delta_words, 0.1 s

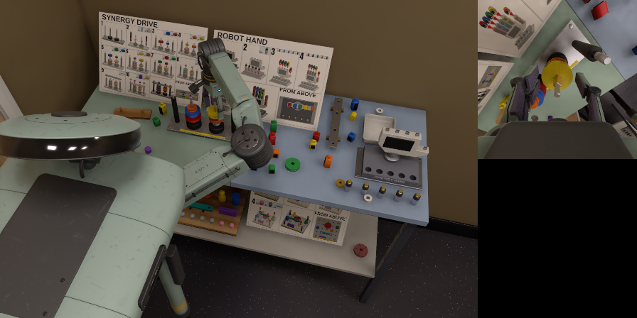R -84 1061 1047, 0 100 0, 49 0 -87, 65. Base. Camera 1175, 0 79 61, 100 0 0

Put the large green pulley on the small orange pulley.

R right 2 up 30 near 1 B500500500
